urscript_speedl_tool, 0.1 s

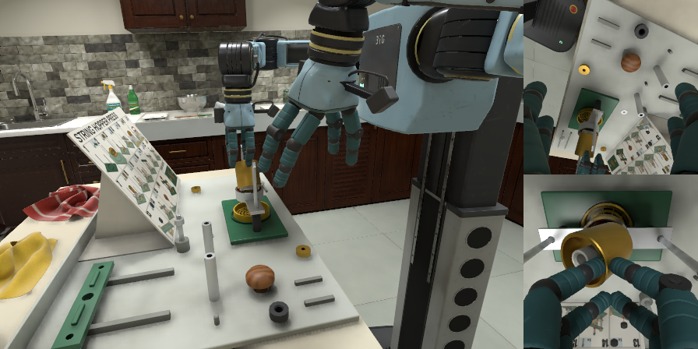R -59 206 672, -3 100 -1, 22 0 -98, 0, tips 19 -10 130, 19 7 129, -19 6 129, -19 -6 129. L 62 126 404, -15 97 22, -83 0 -56, 112, tips 18 66 131, 19 -66 131, -19 -66 131, -19 66 131. Base. Camera 377, -1 34 94, 100 4 0

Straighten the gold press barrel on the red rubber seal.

speedl(in_tool([0.000, 0.000, 0.000, 0.00, 0.00, 0.00]), a=5) # right
rq_move(255) # right
set_thumb([0.000, 0.000, 0.000]) # right
set_index([0.000, 0.000, 0.000]) # right
set_middle([0.000, 0.000, 0.000]) # right
set_ring([0.000, 0.000, 0.000]) # right
speedl(in_tool([0.000, 0.000, 0.000, 0.00, 0.00, 0.00]), a=5) # left
rq_move(0) # left
set_thumb([0.000, 0.000, 0.000]) # left
set_index([0.000, 0.000, 0.000]) # left
set_middle([0.000, 0.000, 0.000]) # left
set_ring([0.000, 0.000, 0.000]) # left
set_base([0.000, 0.000, 0.00])
